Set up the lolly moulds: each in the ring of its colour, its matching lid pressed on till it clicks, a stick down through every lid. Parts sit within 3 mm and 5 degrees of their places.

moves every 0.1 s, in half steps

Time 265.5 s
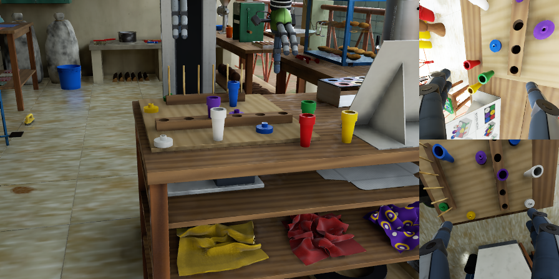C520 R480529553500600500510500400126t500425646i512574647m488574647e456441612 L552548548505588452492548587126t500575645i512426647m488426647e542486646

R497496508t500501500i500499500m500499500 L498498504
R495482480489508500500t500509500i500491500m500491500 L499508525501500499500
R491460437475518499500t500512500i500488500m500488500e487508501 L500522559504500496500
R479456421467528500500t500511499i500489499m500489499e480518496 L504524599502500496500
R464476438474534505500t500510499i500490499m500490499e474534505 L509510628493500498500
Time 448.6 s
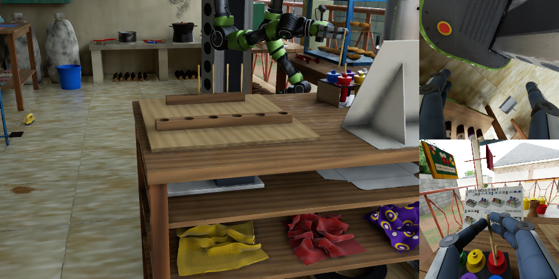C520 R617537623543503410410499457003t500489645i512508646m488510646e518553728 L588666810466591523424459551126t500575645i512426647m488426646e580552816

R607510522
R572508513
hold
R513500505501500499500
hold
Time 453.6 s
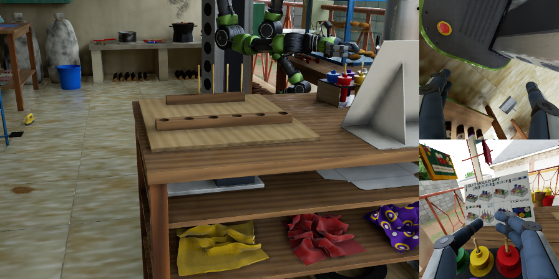C520 R618550615544504410411511457020t500481646i512518647m488518647e523551723 L588666810466591523424459551126t500575645i512426647m488426646e580552816

R355474478497498503500
R352482484497498503500
R350488488497498503500
R349492495497498503500
R349494501498498504500
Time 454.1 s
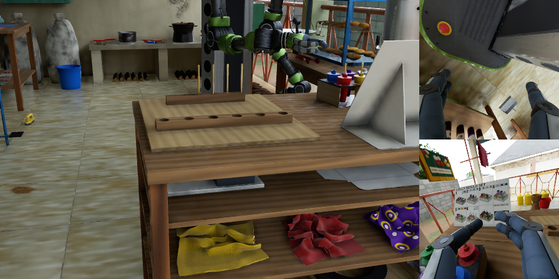C520 R592547612546504411411509455022t500480646i512519647m488519647e513554731 L588666810466591523424459551126t500575645i512426647m488426646e580552816

R348496506
R350496510498500504500
R349498513497500503500
R349500513497502503500
R349500513497502503500
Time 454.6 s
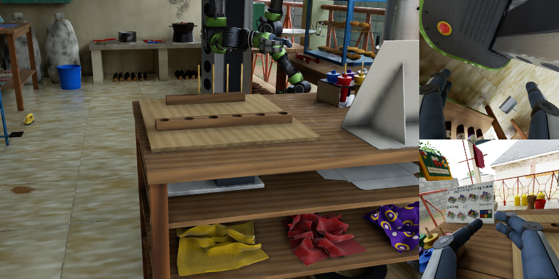C520 R560547614546504411411506454022t500480646i512519647m488519647e508554740 L588666810466591523424459551126t500575645i512426647m488426646e580552816

R349498513496504504500
R351498512
R350496510498506504500
R350492505498506504500
R350490502498506504500
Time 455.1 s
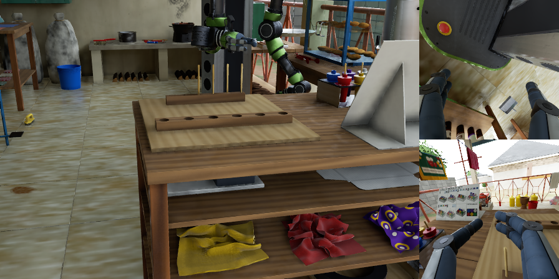C520 R531546617544504410410503456022t500480646i512519647m488519647e509554743 L588666810466591523424459551126t500575645i512426647m488426646e580552816

R350490496497506503500
R350492491497508503500
R351500485
R354512480498506504500
R369542479500506503500
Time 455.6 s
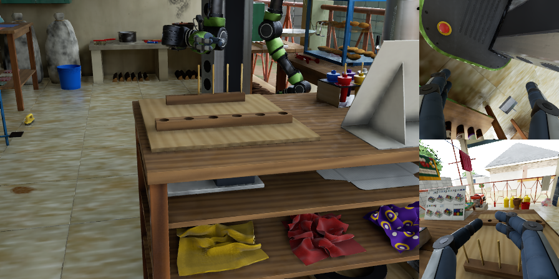C520 R502546614541503409409500459022t500480646i512519647m488519647e506554734 L588666810466591523424459551126t500575645i512426647m488426646e580552816

R389570480
R423590484
R454590491
R478566496
R492538500
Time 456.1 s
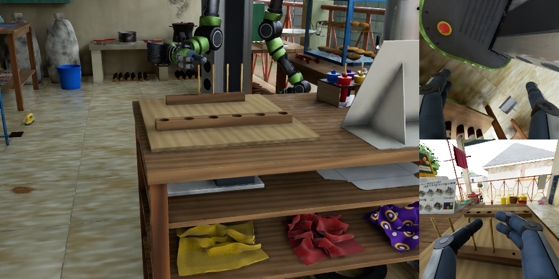C520 R489562612539503408408500461022t500480646i512519647m488519647e500553727 L588666810466591523424459551126t500575645i512426647m488426646e580552816

hold
hold
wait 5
R503498503
hold
hold
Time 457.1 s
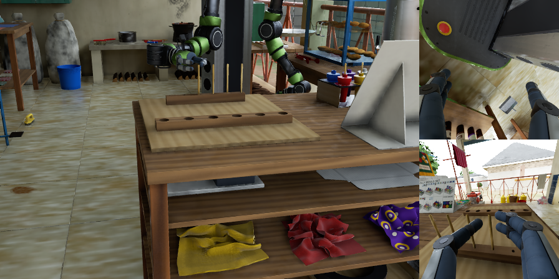C520 R489563612539504408408500461022t500480646i512519647m488519647e500553727 L588666810466591523424459551126t500575645i512426647m488426646e580552816

hold
hold
R506504489
R509510478t500501500i500499500m500499500
R513514469t500503499i500497499m500498499
R513514472t500504500i500496500m500496500
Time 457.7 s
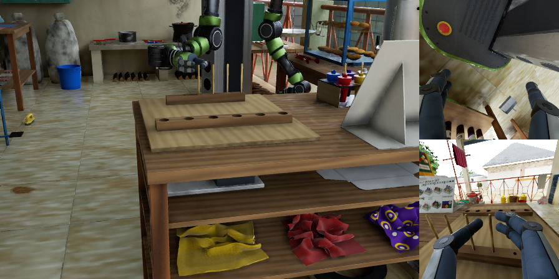C520 R490564610539504408408500461021t500481646i512518647m488518647e499553725 L588666810466591523424459551126t500575645i512426647m488426646e580552816

R509510481t500502499i500498499m500498499
R506506486t500501500i500498500m500498500
R503502494t500501500
Rt500502500m500499500
Ri500499500
Ri500499500m500499500
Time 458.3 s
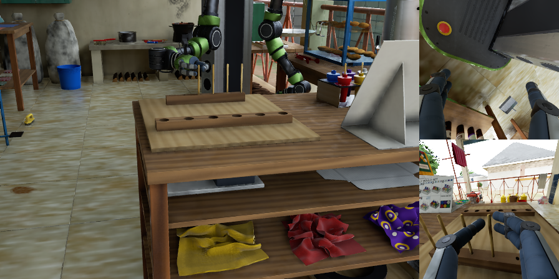C520 R492566606539504408408500461012t500485645i512514646m488515646e499552723 L588666810466591523424459551126t500575645i512426647m488426646e580552816

Ri500498500
Rt500504500i500495500m500496500
hold
Ri500495500m500496500
Rt500504500i500495500m500496500
Ri500495500m500496500
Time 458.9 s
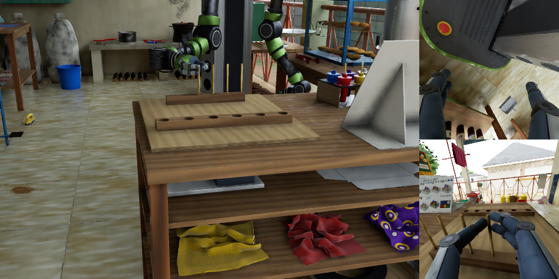C520 R492566606539504408408500461004t500489645i512509647m488510647e499552723 L588666810466591523424459551126t500575645i512426647m488426646e580552816

Rt500499500i500500499m500496500
Rt500502499i500497498m500499499
hold
Ri500498500
hold
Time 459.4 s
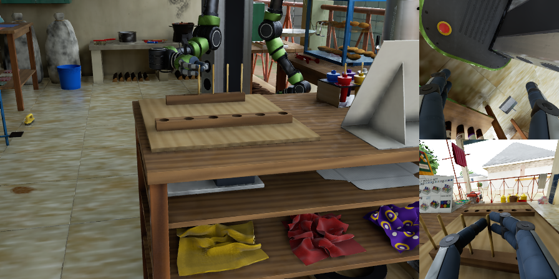C520 R492566606539504408408500461003t500489645i512509647m488510646e499552723 L588666810466591523424459551126t500575645i512426647m488426646e580552816

Rm500499500
hold
hold
R500484503
R500468503
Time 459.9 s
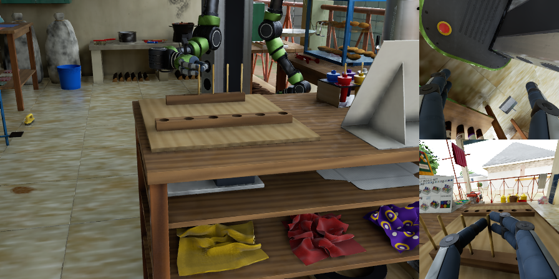C520 R492565606539504408408500461003t500489645i512509647m488510646e499552723 L588666810466591523424459551126t500575645i512426647m488426646e580552816

R500454503
R501450501
R504444502
R513438496
R543440485
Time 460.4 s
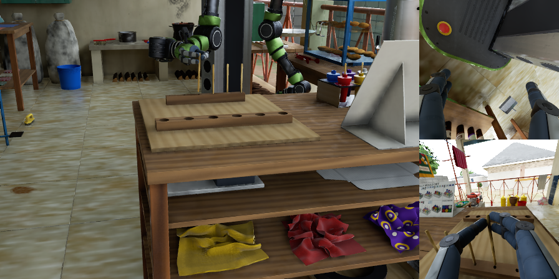C520 R492555606539504408408500461003t500489645i512509647m488510647e499552724 L588666810466591523424459551126t500575645i512426647m488426646e580552816

R576444471
R609452462
R629458463
R639462468
R645466475499500501500
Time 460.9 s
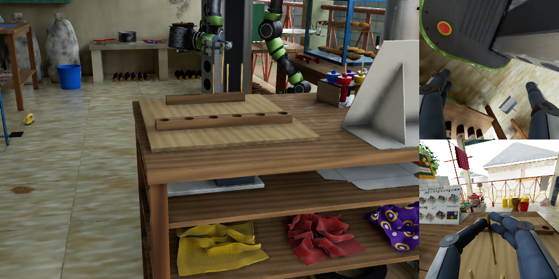C520 R514546598539504408408500461003t500489645i512509647m488510647e503553724 L588666810466591523424459551126t500575645i512426647m488426646e580552816

R646466485
R649468497
R648470508501500501500
R648472519
R647474530
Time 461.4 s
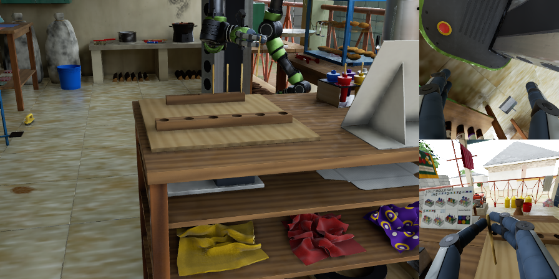C520 R543541598538505408408499462003t500489645i512509647m488510647e508553727 L588666810466591523424459551126t500575645i512426647m488426646e580552816

R645476540500498500500
R642476549500496500500
R639478554
R638480558500494500500
R637482561499494499500
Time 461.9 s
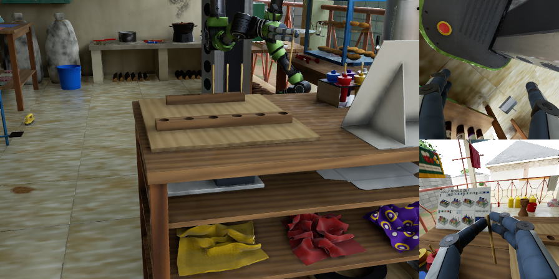C520 R571537607540506408408499460003t500489645i512509647m488510647e510554731 L588666810466591523424459551126t500575645i512426647m488426646e580552816

R637484564499492499500
R637486564499492499500
R637488564499490499500
R637490561499490499500
R640494558499490499500
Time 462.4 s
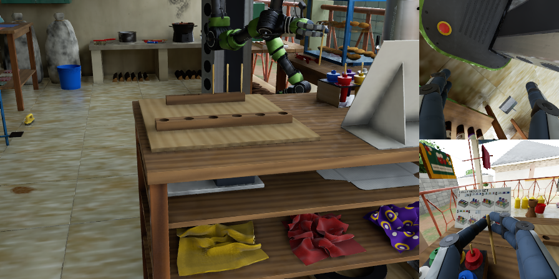C520 R598535618545505411411500455003t500489645i512509647m488510647e513554732 L588666810466591523424459551126t500575645i512426647m488426646e580552816

R642498554499490499500
R642502549
R644504544499492499500
R644508539
R642512533500494500500
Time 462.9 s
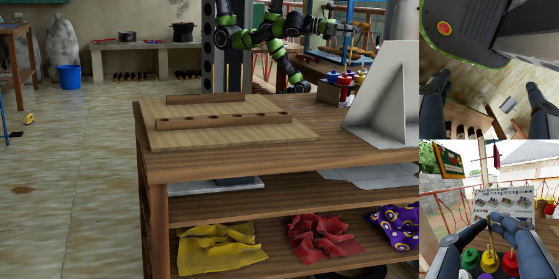C520 R626536627548504413413500452003t500489645i512509647m488510647e522552726 L589666810466591523424459551126t500575645i512426647m488426646e580552816

R628514527
R608516520500496500500
R572512513
R538506509
hold
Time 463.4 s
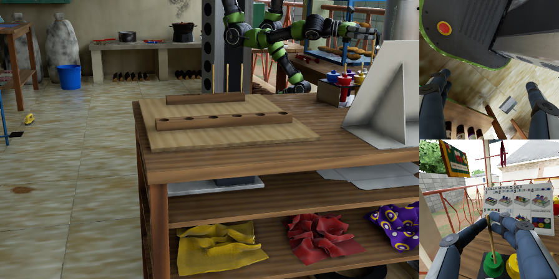C520 R644538630550504413413500450003t500489645i512509647m488510647e532549721 L589666810466591523424459551126t500575645i512426647m488426646e580552816

hold
R499498501
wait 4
R496498501
hold
hold
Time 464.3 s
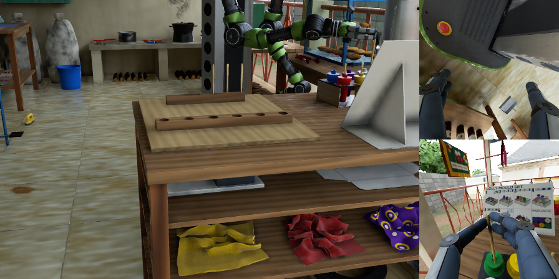C520 R644538630550504414414500450003t500489645i512509647m488510647e532549721 L588666810466591523424459551126t500575645i512426647m488426646e580552816

R497498500
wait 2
R508502479503500497500
R517506463507500493500
R519508458
R515510470
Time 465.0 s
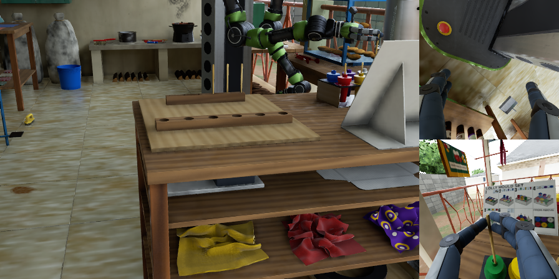C520 R646539625550505414414503450003t500489645i512509647m488510647e535548718 L588666810466591523424459551126t500575645i512426647m488426646e580552816

R508510485
R502512496
R499512499
R499516501
R497522500
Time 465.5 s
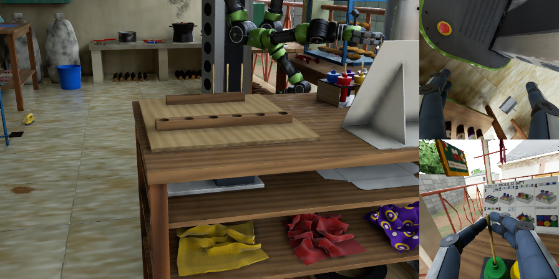C520 R647542623550505414414504450003t500489645i512509647m488510647e536547716 L588666810466591523424459551126t500575645i512426647m488426646e580552816

R499530501
R499544501
R499554501
R499566501
R499570501
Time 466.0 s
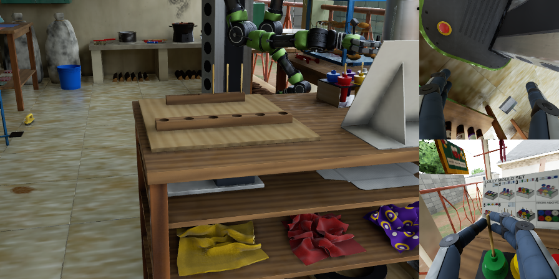C520 R647551623550505414414504450003t500489645i512509647m488510647e536547717 L589666810466591523424459551126t500575645i512426647m488426646e580552816

R497570500
R497564500
R496552501
R496540501
R499524501
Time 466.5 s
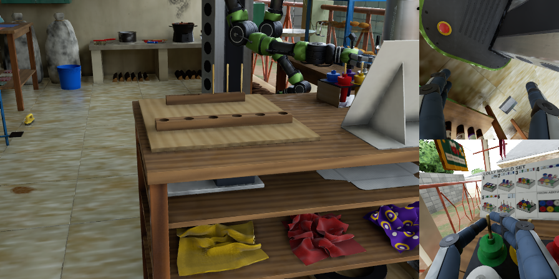C520 R647562623550505414414504450003t500489645i512509647m488510647e537547716 L589666810466591523424459551126t500575645i512426647m488426646e580552816

hold
hold
R499500501
hold
hold
hold
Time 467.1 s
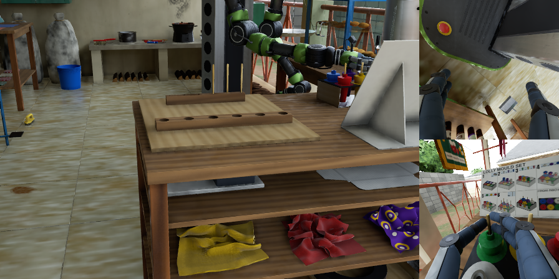C520 R647564623550505414414504450003t500489645i512509647m488510647e537547716 L589666810466591523424459551126t500575645i512426647m488426646e580552816

R499500501t500501500i500499500m500499500
R499498501t500499500i500501500m500501500
R499490501t500498500i500502500m500502500
R499470501t500496500i500504500m500504500
R494450500t500495500i500505500m500505500
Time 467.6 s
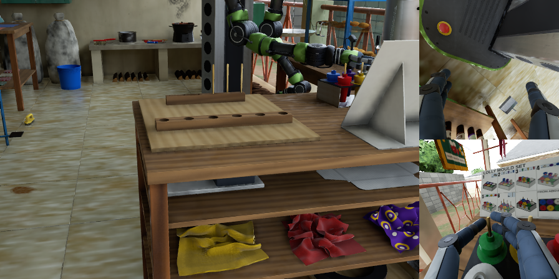C520 R647563623550505414414504450009t500486646i512511647m488512647e537547716 L589666810466591523424459551126t500575645i512426647m488426646e580552816

R469432493t500495500i500507500m500505500
R438422486t500498500i500504499m500503500
R400428477t500497500i500505499m500504500
R375438473500498500500t500497500
R357450474
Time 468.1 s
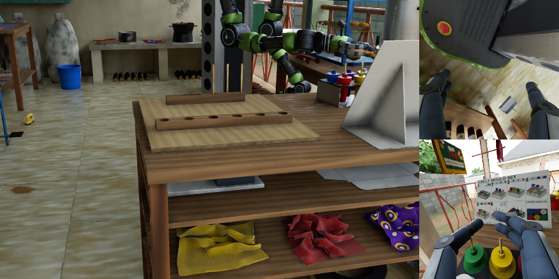C520 R632550620551505414414504449021t500481646i512518646m488518647e529550719 L588666810466591523424459551126t500575645i512426647m488426646e580552816

R349458478499498501500
R348464485m500501500
R345470490
R344476499499500501500
R343482503
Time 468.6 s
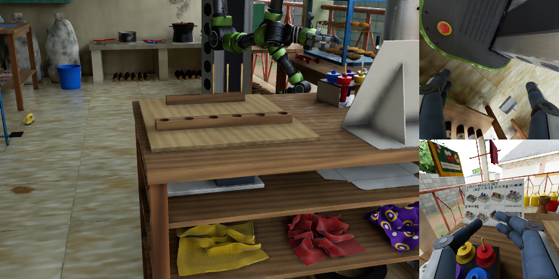C520 R602543617552506415414503448022t500480646i512519646m488519647e515553728 L588666810466591523424459551126t500575645i512426647m488426646e580552816

R342486509
R342490512
R342492514499500501500
R344494516
R344496516497502500500
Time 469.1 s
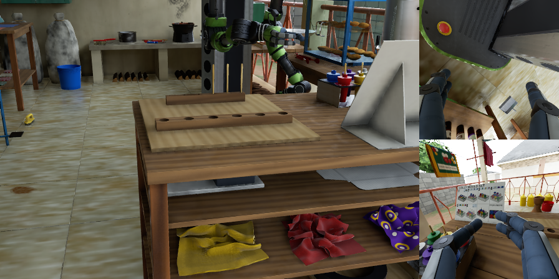C520 R571542620552506415415502448022t500480646i512519646m488519647e508554739 L588666810466591523424459551126t500575645i512426647m488426646e580552816

R344496513
R342494512497504500500
R343494506
R343492503497504500500
R343490495497504500500
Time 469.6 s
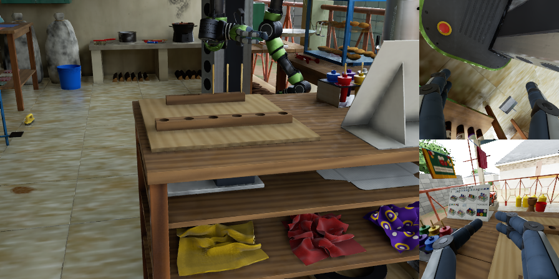C520 R541541621551505414414501449022t500480646i512519646m488519647e509554744 L588666810466591523424459551126t500575645i512426647m488426646e580552816

R342490488497504500500
R344496480497506500500
R347512475
R354534471497506500500
R377568472
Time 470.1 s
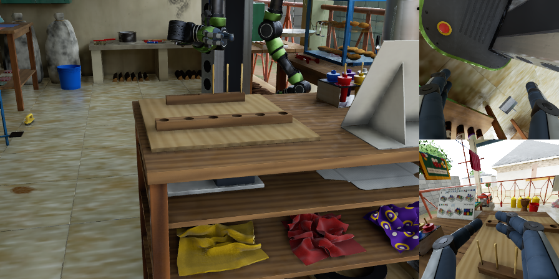C520 R511543617549504413413500451022t500480646i512519646m488519647e507554735 L588666810466591523424459551126t500575645i512426647m488426646e580552816

R403596475
R437610482
R464606490
R483576496
R494542500
